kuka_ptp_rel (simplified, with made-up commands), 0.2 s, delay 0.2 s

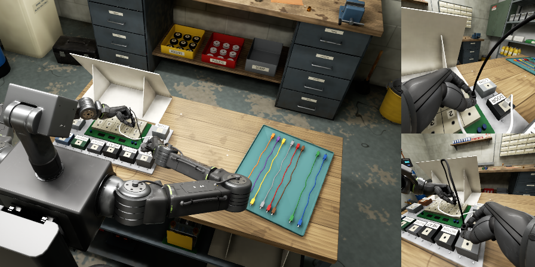R joints 64 57 -93 126 19 -34 114, 454 -57 125, 0 71 -71, 100 1 0, 0, tips 13 31 104, 13 50 106, 6 38 53, -8 36 47, -18 35 43. L joints 63 42 -84 91 69 -22 57, 580 52 108, -7 -69 -72, -99 14 -4, 1, tips 13 -29 105, 14 -48 106, 6 -38 53, -9 -37 47, -19 -35 42. Torso joints 799. Base. Camera -353 -486 1214, 65 16 -74, 29 -96 5

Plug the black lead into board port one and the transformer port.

R: PTP_REL {A1 -0.84, A2 -0.12, A3 0.15, A4 -0.36, A5 -0.88, A6 0.26, A7 0.22}
R: GRIP(0.0)
L: PTP_REL {A1 -0.47, A2 -0.23, A3 -0.14, A4 -0.52, A5 0.03, A6 0.55, A7 -0.44}
L: GRIP(0.0)
